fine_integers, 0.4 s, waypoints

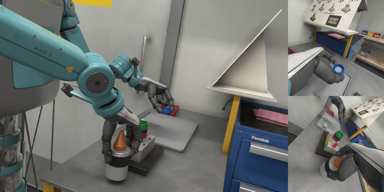R 505 -188 68, 0 0 -100, 50 87 0, 44, tips 15 16 124, 24 74 125, 6 74 125. L 560 107 116, 58 -51 -64, -66 -75 0, 22, tips 16 -21 124, 15 -70 125, 7 -45 62. Base. Camera 662 -709 347, -21 95 -23, 96 25 14
50483,-18839,6823,8080,30339,-69,4351,1464,1585,12420,2377,7434,12523,616,7438,12532,56009,10736,11554,24371,-9125,11421,2169,1558,-2055,12392,1493,-6955,12518,669,-4494,6235,0,0,0

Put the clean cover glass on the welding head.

50478,-18840,6919,8080,30334,-64,2879,1768,5218,11329,2084,5358,11940,559,5491,11843,53314,-252,13810,22852,-11335,10679,627,1687,-3444,12118,1660,-5687,12218,669,-4496,6225,8,5,2
